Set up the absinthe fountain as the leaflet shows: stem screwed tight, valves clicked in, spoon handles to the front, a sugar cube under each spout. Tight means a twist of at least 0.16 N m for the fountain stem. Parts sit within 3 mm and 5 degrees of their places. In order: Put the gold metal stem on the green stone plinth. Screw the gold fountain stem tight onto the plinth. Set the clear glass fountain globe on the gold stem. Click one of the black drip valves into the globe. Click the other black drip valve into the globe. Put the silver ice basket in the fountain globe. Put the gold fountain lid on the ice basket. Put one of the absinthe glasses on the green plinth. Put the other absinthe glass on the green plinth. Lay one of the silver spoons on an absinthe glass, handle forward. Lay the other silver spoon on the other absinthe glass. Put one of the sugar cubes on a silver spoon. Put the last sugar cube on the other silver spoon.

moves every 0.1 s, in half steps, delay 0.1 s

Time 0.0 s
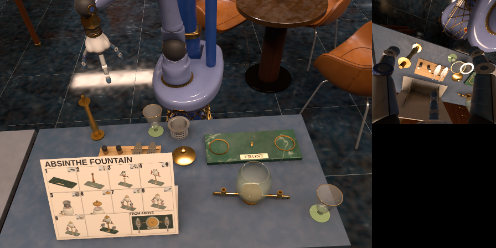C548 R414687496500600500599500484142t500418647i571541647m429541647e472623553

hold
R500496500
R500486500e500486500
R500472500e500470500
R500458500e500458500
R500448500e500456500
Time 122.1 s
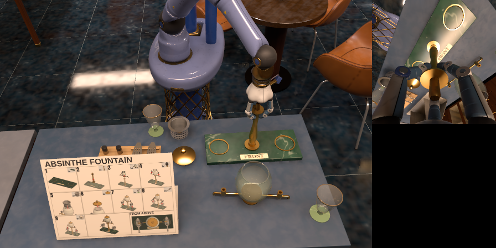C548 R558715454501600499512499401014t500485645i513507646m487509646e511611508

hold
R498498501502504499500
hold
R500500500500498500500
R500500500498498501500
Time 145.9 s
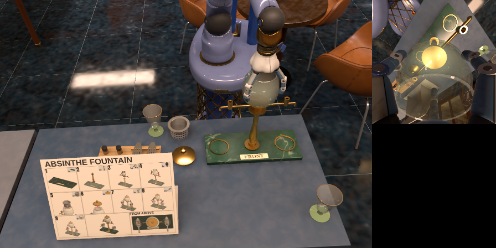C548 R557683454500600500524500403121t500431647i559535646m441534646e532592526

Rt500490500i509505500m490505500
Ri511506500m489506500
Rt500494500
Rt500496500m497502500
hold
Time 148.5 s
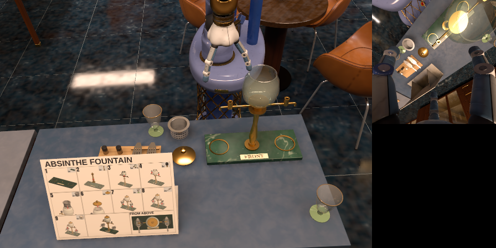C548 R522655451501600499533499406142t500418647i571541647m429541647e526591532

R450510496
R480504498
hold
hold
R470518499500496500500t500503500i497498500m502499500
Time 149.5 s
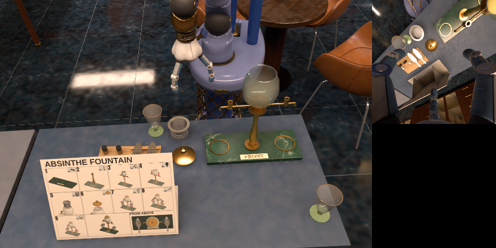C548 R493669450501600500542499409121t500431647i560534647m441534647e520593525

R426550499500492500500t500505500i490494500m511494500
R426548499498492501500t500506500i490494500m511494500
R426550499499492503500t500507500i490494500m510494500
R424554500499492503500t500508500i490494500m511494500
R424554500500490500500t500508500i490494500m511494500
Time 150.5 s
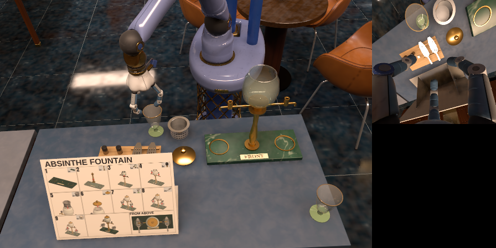C548 R455696450500600500556500417063t500453647i532518647m470518647e503603508

R423554498499492503500t500512500i496498500m503498500
R424552500499492503500t500506500m501499500
R425552502499492503500t500506498i489494496m511494496
R429554501498492501500t500502500i499499500m501500500
R441558501498492501500t500502500i498499500m502499500
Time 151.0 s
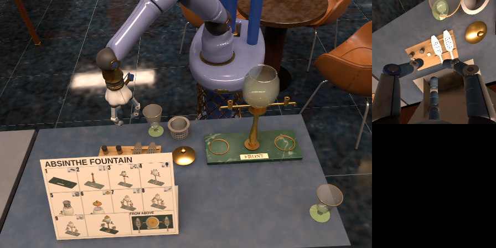C548 R434710450500600500562500422041t500468646i523514646m477513646e489615501

R452568501501494502500t500509498i492495497m508495497
R466576501501494502500t500501501i503501501m497501501
R479582501t500501501
R485576501498498501500i507504502
R488564502498498501500m497502501
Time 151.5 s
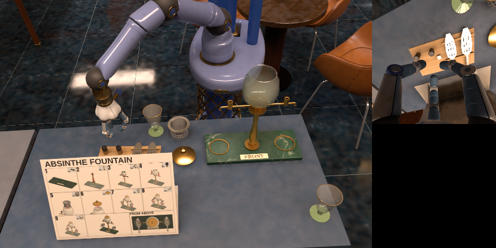C548 R422729451501600500566500425035t500472646i521512646m479512646e477629497

R492548501
R496534499499498503500e498518488
hold
R500506500
hold
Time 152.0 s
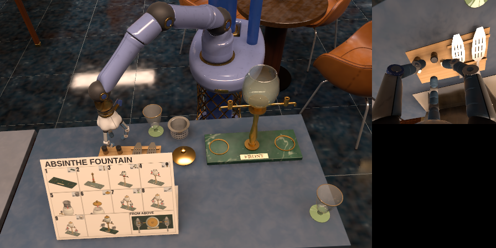C548 R420741451500600500568500426040t500472647i524514647m476514647e475636494

hold
R500502500t500503500i498499500m502499500
R500508500t500502499i498499499m502499499
R500514500t500506498i492496497m508496497
R500520500t500503500i497498500m503498500
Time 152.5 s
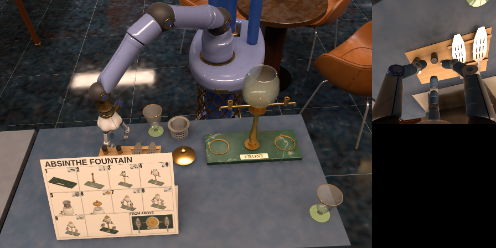C548 R420743451500600500568500426034t500475646i522512646m479512646e474637494

R498524501t500504499i496498499m504497499
R498530501t500499501i502501502m498501502
R500530500t500502500i498499500m502499500
R501530502t500506498i493496497m507496497
R501526502t500499501i500500501m499501501
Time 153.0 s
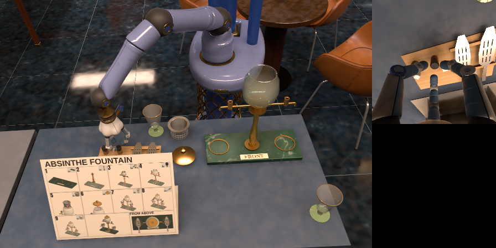C548 R420751451500600500568500426024t500480646i518510645m483510645e473641492

R500522500m497502501
R500516500
R500510500t500499500
R499504498i501501500
hold
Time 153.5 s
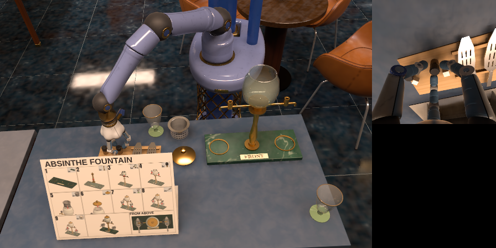C548 R420755451500600500568500426030t500477647i520511647m480511646e472644492

R500500500
Rt500502500i497498500m502499500
Rt500504500i495497500m504498500
Rt500504500
Rt500505500i495497500m504498500
Rt500504500i495497500m504498500
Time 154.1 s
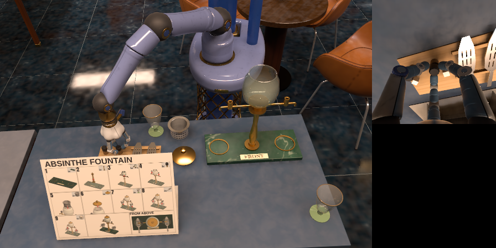C548 R420755451500600499568500426021t500482646i515509647m484510647e472644492

Rt500504500i499499499m504498500
Rt500502499i496498498m503498499
Rt500506497i489494494m508495495
Rt500509495i486492492m512493493
Ri487493493m511494494
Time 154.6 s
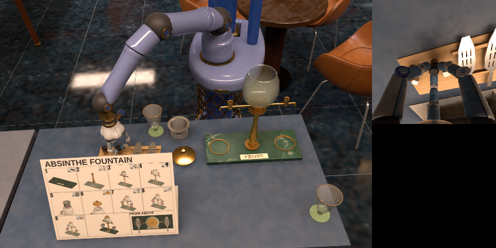C548 R420755451500600499568500426017t500484646i514508647m485508646e472644492

Rt500508496
Ri488493494
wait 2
R500496500
R500492500
R500488500
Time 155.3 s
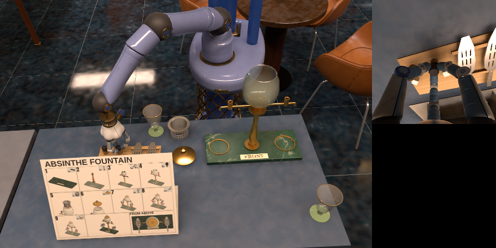C548 R420754451500600499568500426016t500484646i514508646m485508646e472643492

R500484500
R500480500
R500478500
R500478500
R500480500
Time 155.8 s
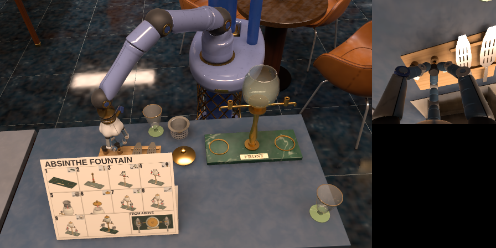C548 R420749450500600499568500426016t500484646i514508647m485508646e473640493

R501486502
R501492502
R500494500
hold
hold
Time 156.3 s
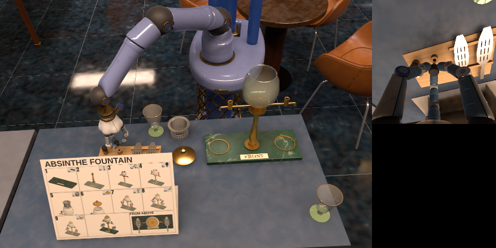C548 R420747451500600499568500426016t500484646i514508647m485508646e473639493

hold
R506492500
R513484500500496500500
R519472500500494500500
R525464500502492499500
R532452500502490499500
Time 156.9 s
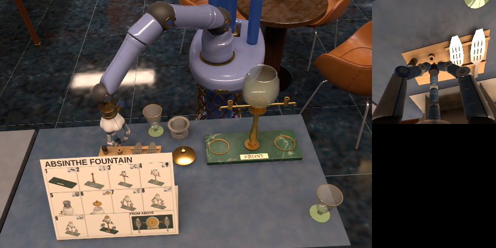C548 R423742451500600499570500428016t500484646i514508647m485508646e475635494

R539444502500488500500
R545436502499486498500
R551430500501484497500i489492494m511495494
R554426499502482499500t500509496i487492493m513494493
R554426499502482499500t500511495i485491492m514493492
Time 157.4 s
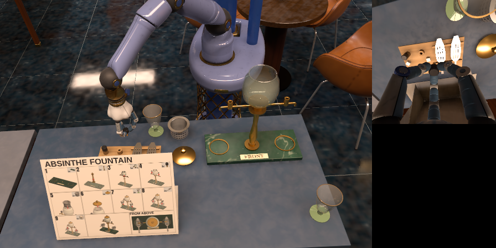C548 R435726451500600500578500438016t500484646i514508647m486508646e483622498

R559428499502484499500t500512494i484490490m515492491
R563434500501484497500
R571442499499482498500i484490491
R580448501500480500500i484491491m515492492
R581456502502480499500
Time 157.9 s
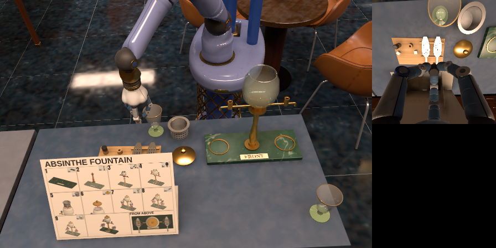C548 R452709451500600499587500451016t500484646i514507646m486508646e495608506

R581460502501480497500
R583462502501480497500
R582466504502480499500
R585466503502480499500
R585464501501480497500
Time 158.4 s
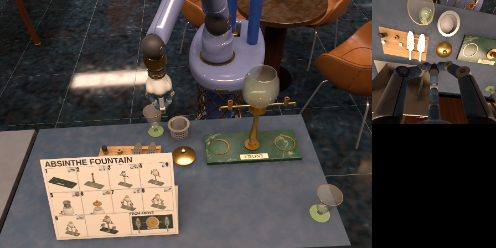C548 R476698451500600500595500470016t500484646i514507646m486508646e509598516

R585464501501480497500
R583464502500480500500
R583462502500480500500
R585462503501480497500t500510495i486492492m512493493
R585466503501480497500t500509496i488493494m511494495
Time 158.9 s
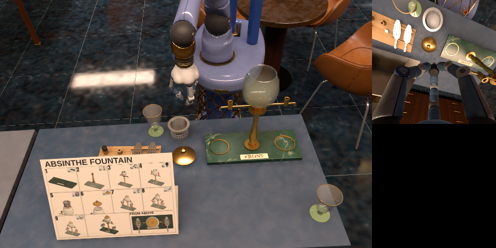C548 R499688452500600500599500488016t500484646i514507646m486508646e518593525

R583468502501480497500t500510495i486492492m512493493
R581474502500482500500t500509496i488493494m511494495
R581482502500486500500t500510495i486492492m513493493
R577496504501490497500t500509496i488493493m511494494
R568508501t500508496i488493494
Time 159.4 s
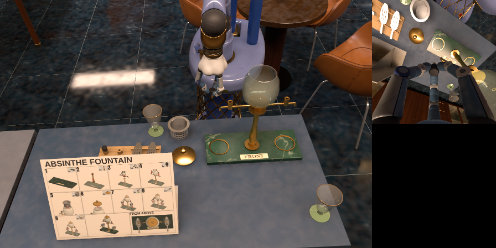C548 R520683453500600500600500503016t500484646i514508647m486508646e523592529

R557514500
R547514501500500500500
R532512502m510494495
R522508501
R511504501
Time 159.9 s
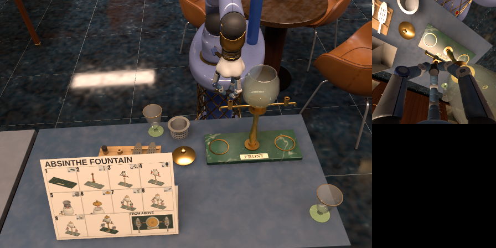C548 R532686453500600500600500503016t500484646i514508647m486508646e525592528

hold
hold
hold
R499502498
R501504497
R502506499
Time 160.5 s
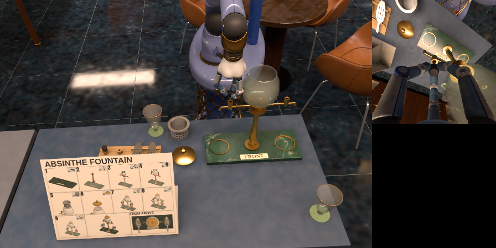C548 R532687453500600500600500503016t500484646i514508647m486508646e525592527

R502506499
R500504500
R500504500
R500504500
R500504500
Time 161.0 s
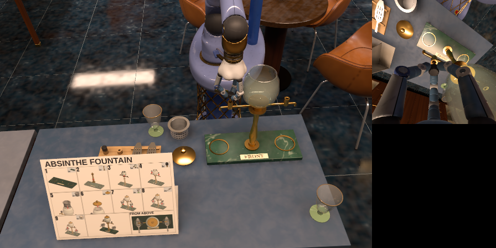C548 R532688453500600500600500503016t500484646i514508647m486508646e525592527

R500504500
R500504500
R500504500
R498504501
R498504501
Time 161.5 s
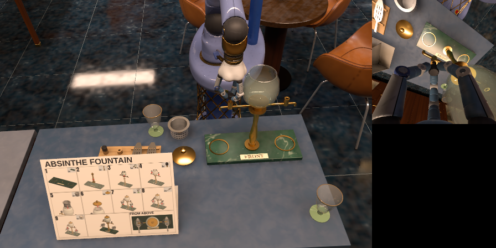C548 R532689453500600500600500503016t500484646i514508647m486508646e525592526

R498504501
R500504500
R500504500
R500504500
R500504500
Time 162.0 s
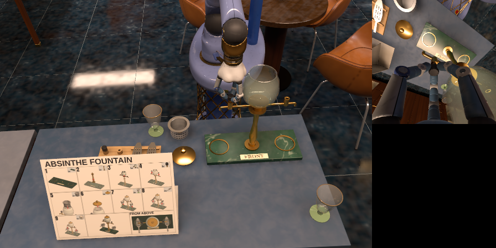C548 R532690453500600500600500503016t500484646i514508647m486508646e525592526

R501504502
R501504502
R500504500
R500504500
R500504500
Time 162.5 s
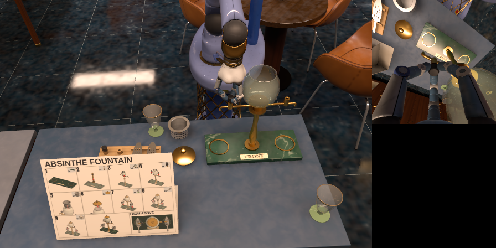C548 R532692453500600500600500503016t500484646i514508647m486508646e525593525

R500504500
R500504500
R500504500
R500506500t500509496m511494494
R500506500t500510495i486492492m513494493
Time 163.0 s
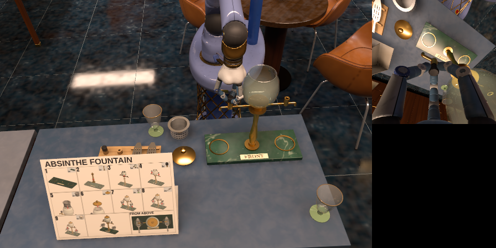C548 R532692453500600500600500503016t500484646i514508647m486508646e525593525

R500506500t500512494i485491491m514493492
R502506499i484491491m515492492
R502506499
hold
hold
R500506500t500519490i476487484m522488486
